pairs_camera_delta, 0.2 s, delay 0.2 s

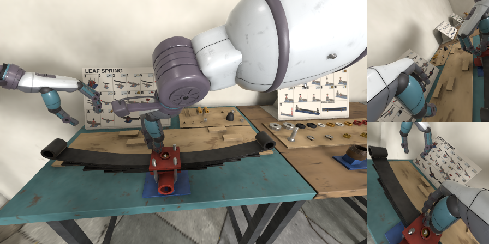R -81 67 420, 0 86 51, -49 -45 75, 4, tips 22 44 152, 35 70 155, 9 66 153. L -335 -27 482, 19 73 66, -69 57 -45, 57, tips 21 -19 153, 30 -97 155, 6 -96 155. Base. Head -4 31. Camera 396, 0 -86 -52

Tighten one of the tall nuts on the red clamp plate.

R: position x=-2 y=+0 z=-1 rotation rx=-0.1 ry=+38.3 rz=+23.0 grip=-4 thumb thumb_x=+2 thumb_y=+25 thumb_z=-10 index index_x=-4 index_y=-15 index_z=-6 middle middle_x=-1 middle_y=-10 middle_z=-5 | L: position x=+0 y=+0 z=+0 rotation rx=+0.0 ry=+0.0 rz=+0.0 grip=-1 thumb thumb_x=+0 thumb_y=+0 thumb_z=+0 index index_x=+0 index_y=+0 index_z=+0 middle middle_x=+0 middle_y=+0 middle_z=+0 | base forward=+0 left=+0 turn_left=+0.0
